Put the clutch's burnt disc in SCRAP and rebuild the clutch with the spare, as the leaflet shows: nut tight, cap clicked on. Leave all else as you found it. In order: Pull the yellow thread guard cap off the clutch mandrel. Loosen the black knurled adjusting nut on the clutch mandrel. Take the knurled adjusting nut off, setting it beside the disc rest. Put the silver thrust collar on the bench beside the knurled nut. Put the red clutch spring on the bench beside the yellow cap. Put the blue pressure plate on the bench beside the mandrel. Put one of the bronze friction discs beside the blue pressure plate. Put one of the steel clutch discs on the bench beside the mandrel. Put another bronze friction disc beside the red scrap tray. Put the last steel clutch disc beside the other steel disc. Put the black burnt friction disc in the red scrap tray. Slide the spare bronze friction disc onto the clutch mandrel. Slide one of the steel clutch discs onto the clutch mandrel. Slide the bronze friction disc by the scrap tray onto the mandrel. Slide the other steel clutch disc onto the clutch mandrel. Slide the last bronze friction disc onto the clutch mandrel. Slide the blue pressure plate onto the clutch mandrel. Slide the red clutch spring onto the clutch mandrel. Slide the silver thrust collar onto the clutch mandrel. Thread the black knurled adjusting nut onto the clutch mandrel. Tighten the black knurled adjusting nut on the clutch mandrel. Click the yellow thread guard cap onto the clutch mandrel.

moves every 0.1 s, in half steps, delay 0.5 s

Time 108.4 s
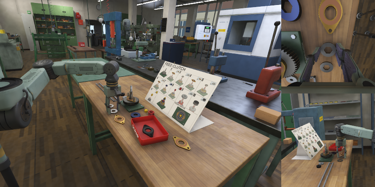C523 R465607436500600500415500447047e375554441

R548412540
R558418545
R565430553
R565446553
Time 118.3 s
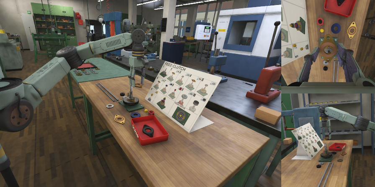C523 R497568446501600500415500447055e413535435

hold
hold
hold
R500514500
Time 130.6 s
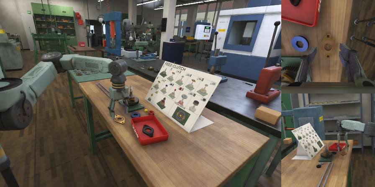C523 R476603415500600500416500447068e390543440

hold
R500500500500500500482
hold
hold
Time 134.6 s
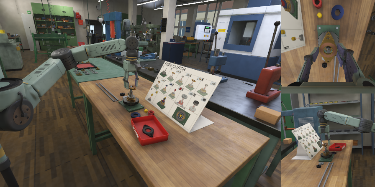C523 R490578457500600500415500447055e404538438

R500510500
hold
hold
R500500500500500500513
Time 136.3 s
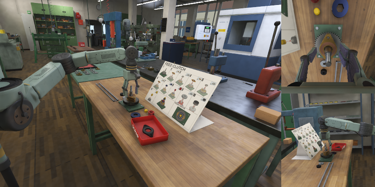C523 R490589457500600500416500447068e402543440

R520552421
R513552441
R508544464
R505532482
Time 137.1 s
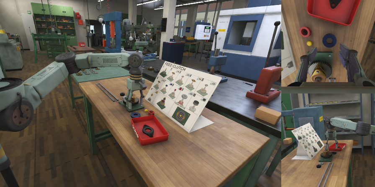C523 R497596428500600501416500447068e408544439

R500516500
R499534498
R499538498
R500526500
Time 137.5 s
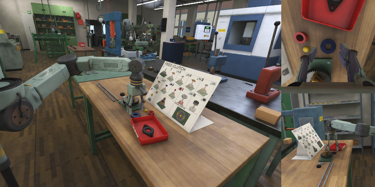C523 R498601425500600500416500446068e409546439

R500514500
hold
hold
hold
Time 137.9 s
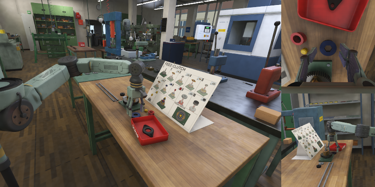C523 R498605425500600500416500447068e409547440

R500498500500500500482
hold
hold
hold
hold
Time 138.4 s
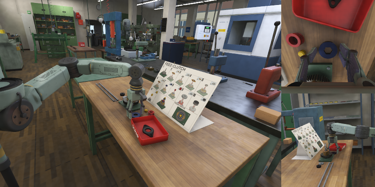C523 R498608425500600500416500446068e409549440

hold
R501492502500500500492
R501474502
R498446507
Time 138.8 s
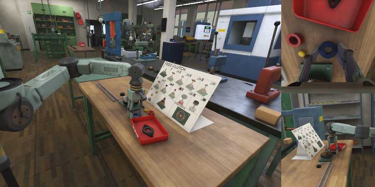C523 R498608425500600500416500446055e409549440

R496418514
R492400528
R490402541
R486410557
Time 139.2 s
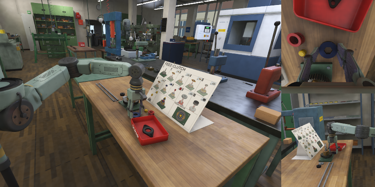C523 R498607425500600500416500446055e409549440

R485416567
R481424575
R480436579
R480454579
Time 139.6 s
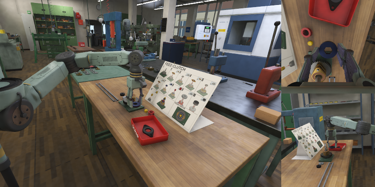C523 R497589430500600500416500446055e408542438

R484474570
R488496550
R494512527
R497514511
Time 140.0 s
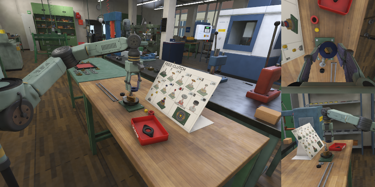C523 R493573444500600499416500446055e406535436

R499508502
R500502500
hold
hold
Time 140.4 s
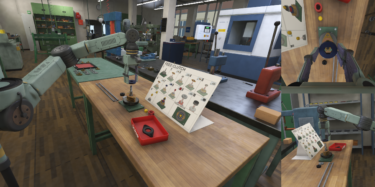C523 R490568456500600500416500446055e406534436

hold
R500516500
R500536500
R500552500
R499556498
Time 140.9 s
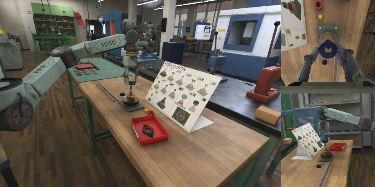C523 R490570457500600500416500446055e406535436

R499556498
R500552500
R500542500
R500528500
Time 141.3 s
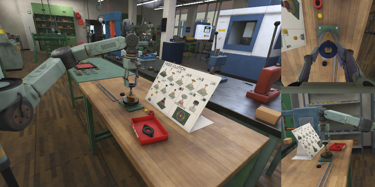C523 R490575457500600500416500446055e405537437

R500512500
hold
R500500500
hold
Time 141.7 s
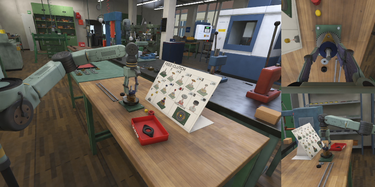C523 R490587457500600500416500446055e403542439

R500502500500500500512
hold
hold
hold
R500496500
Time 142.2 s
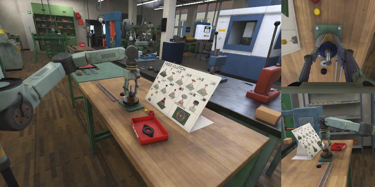C523 R490589457500600500416500446055e402544440

R500482500
R503466497
R515462487
R533468471
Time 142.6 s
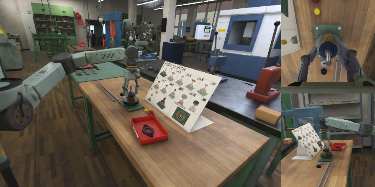C523 R490589457500600500416500446067e402544440

R554488450
R570508435
R577526430
R576534433
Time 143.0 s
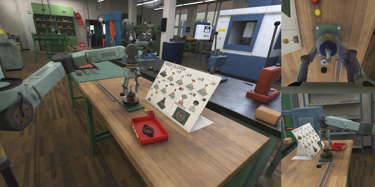C523 R490586457500600500416500446067e403542439

R569542437
R562544441
R549546454
R538544465
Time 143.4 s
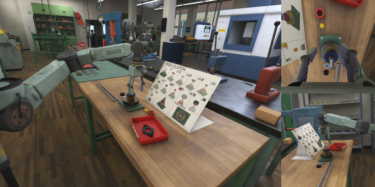C523 R500583448500600500415500447067e413540437

R520534483
R508524493
R503512497
hold
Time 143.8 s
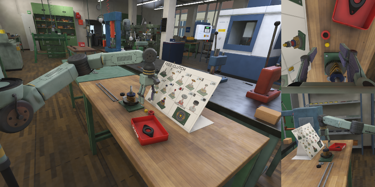C523 R515591435499600500416499446067e426544433

hold
hold
R500510500500500500480
R501522498
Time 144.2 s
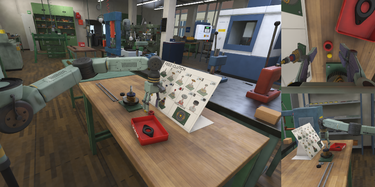C523 R520599430500600500416500446067e431547432

R501530498
R500530500
R500526500
R500516500
R500506500
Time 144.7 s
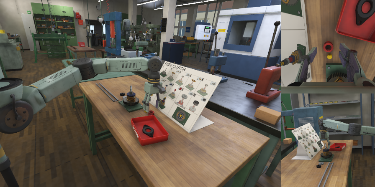C523 R521600430500600500416500446067e431548432

hold
hold
R500500500500500500482
hold
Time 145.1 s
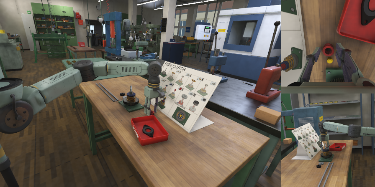C523 R521606429500600500416500446047e431551433

hold
hold
hold
hold
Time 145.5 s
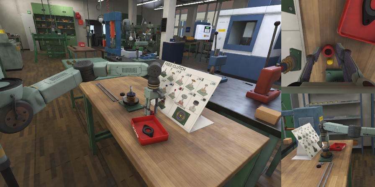C523 R521607429500600500416500446047e431551433

R500490500500500500494
R498470501
R492442507
R477418520
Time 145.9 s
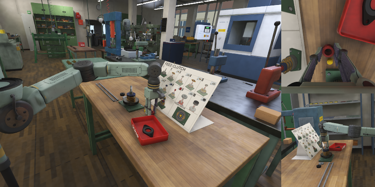C523 R521607429500600500416500446033e431551433

R462406535
R450410547
R442416556
R437422559
R435430560
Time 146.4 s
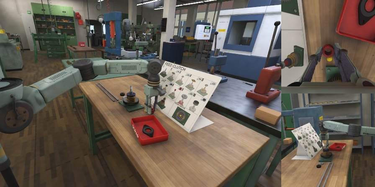C523 R520601430500600500416500447033e430548433

R431436563
R437452559
R444470551
R459490538
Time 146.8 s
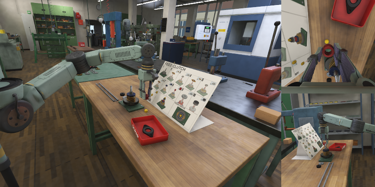C523 R510582439500600500416500446033e422539434

R474506525
R489512512
R497508503
hold
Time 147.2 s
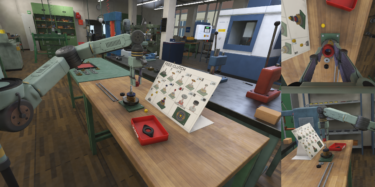C523 R496568451500600500416500446033e411534435

hold
R500516500
R500532500
R501546502
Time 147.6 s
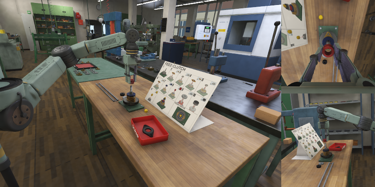C523 R490568457500600500416500446033e406534436

R500550500
R500554500
R500548500
R500536500
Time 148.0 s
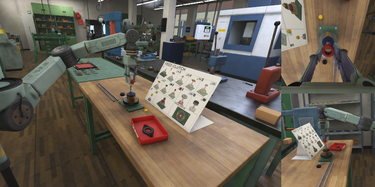C523 R490569457500600500416500446033e406535436

R500526500
R500512500
hold
hold
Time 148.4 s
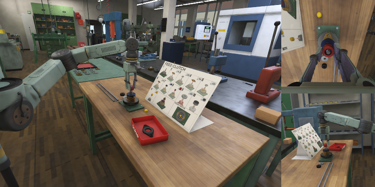C523 R490580457500600500416500446033e404540438

R500502500500500500523
hold
R500500500
hold
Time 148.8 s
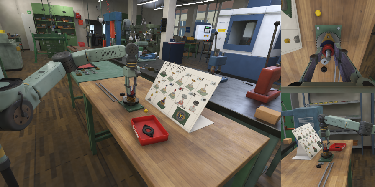C523 R490586457500600500416500446033e403542439

hold
hold
R500492500
R500476500
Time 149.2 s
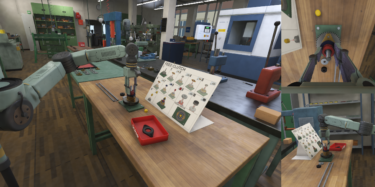C523 R490586457500600500416500446040e403542439

R497462505
R493456517
R486472538
R475498562
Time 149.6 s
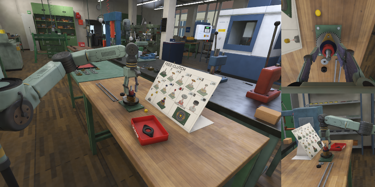C523 R490586457500600500416500446056e403542439

R468526579
R467546583
R470560574
R474566565
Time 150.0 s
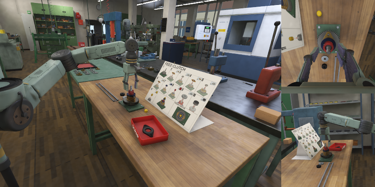C523 R489579459500600500416500447056e404539438

R479566548
R487560531
R495548516
R498532507
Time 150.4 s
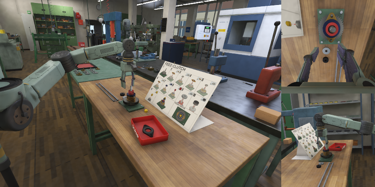C523 R483583473500600500416500446056e402542439

R499518502
hold
hold
hold
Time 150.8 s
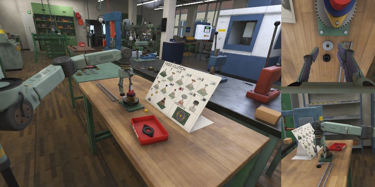C523 R479596484500600500416500446056e400549441

R500516500
R500532500
R500538500
R500526500
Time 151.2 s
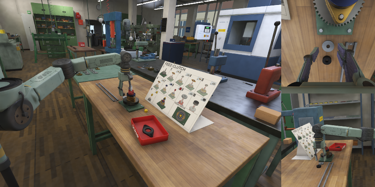C523 R478601485500600500416500446056e399552442

R500514500
hold
hold
hold
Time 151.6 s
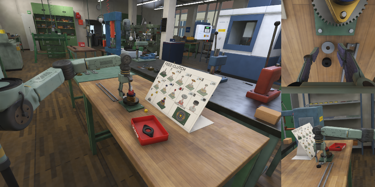C523 R478605485500600500416500447056e399553442

R500500500500500500482
hold
hold
hold
hold
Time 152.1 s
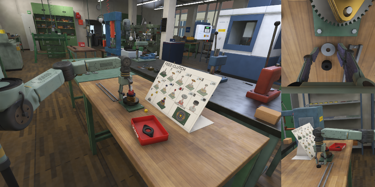C523 R478608485500600500416500446056e398555443

hold
R500490500500500500493
R500474500500500500504
R501448496
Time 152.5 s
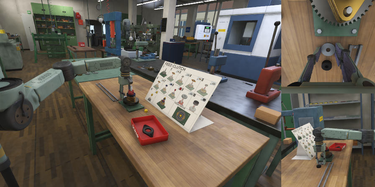C523 R478608485500600500416500446043e398555443

R505422488
R510404478
R514402464
R519406452
R522412443
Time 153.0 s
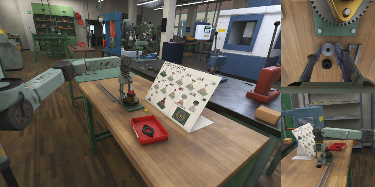C523 R478605485500600500416500446042e399554442

R526422435
R529434430
R527452431
R525474438
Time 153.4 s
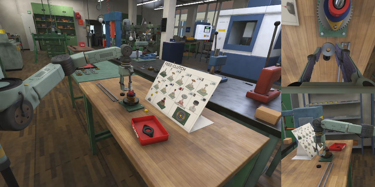C523 R480588480500600500416500446042e401545440

R516496457
R509510476
R503514491
hold
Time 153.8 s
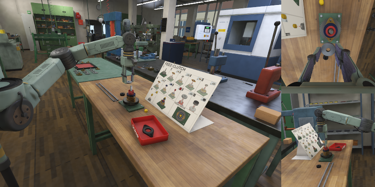C523 R485571467500600501416500446042e404536437

hold
hold
R501514502
R501532502
